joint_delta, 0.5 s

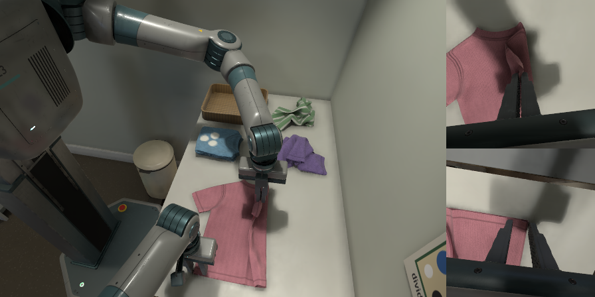R joints 62 40 -91 114 -121 81 -14, 511 -176 28, 7 0 -100, -100 -1 -7, 30. L joints 74 19 -93 82 72 -78 -23, 657 59 67, 6 1 -100, 100 1 6, 4. Torso joints 778. Base. Camera 634 -385 772, -15 66 -74, 98 21 -1

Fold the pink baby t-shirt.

L504494499478505505484498 B500500500
